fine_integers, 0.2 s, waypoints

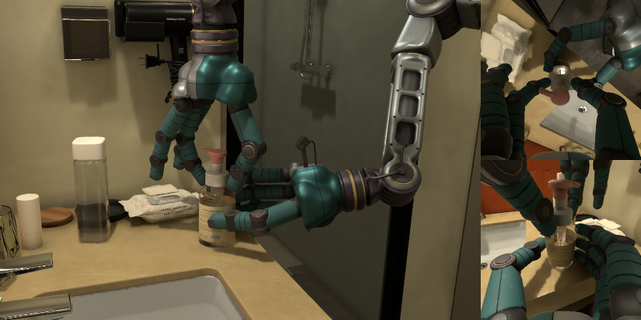R 818 153 64, 88 44 -18, 45 -90 0, 65, tips 0 -48 231, 37 44 234, 0 45 234, -37 45 234. L 827 157 139, 0 -7 -100, -99 14 -1, 47, tips 0 39 232, 37 -124 232, 0 -36 235, -37 -124 232. Camera 401 1000 424, 40 -88 -26, -91 -42 2
81827,15306,6440,-21505,-5029,-17940,6480,0,-4814,23127,3685,4394,23390,0,4496,23442,-3685,4514,23428,82667,15721,13895,20346,-23323,745,4698,0,3913,23221,3685,-12446,23211,0,-3615,23511,-3685,-12407,23236

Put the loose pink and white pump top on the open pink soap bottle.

81850,15286,6441,-21477,-5003,-17934,4989,0,-2733,22633,3685,3427,23192,0,3346,23221,-3685,3247,23154,82654,15745,14021,25035,-18427,714,6480,0,4748,23219,3685,-14849,21841,0,-4650,23406,-3685,-15059,21716
